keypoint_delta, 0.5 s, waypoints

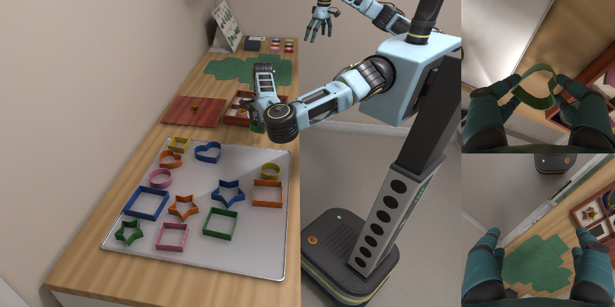R 414 428 1421, 0 100 0, -78 0 -63, 112, tips 19 -66 131, 19 66 131, -19 66 131, -19 -66 131. L 115 648 1000, 1 100 0, -37 1 93, 51, tips 19 34 130, 19 -34 131, -19 -34 131, -19 34 131. Base. Camera 1589, 0 63 78, 100 0 0

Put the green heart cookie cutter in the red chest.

R500500500500501500500500500 L471500578484499474511500526t500496500i500507499m500506500r500494499 B500500500
